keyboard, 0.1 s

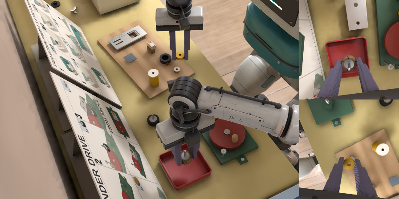R 29 832 818, 0 100 0, -100 0 4, 25. L 26 868 485, 0 100 0, 91 0 42, 34. Base. Camera 931, -6 79 61, 100 8 0

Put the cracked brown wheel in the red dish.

R> x25 L> f6 x10
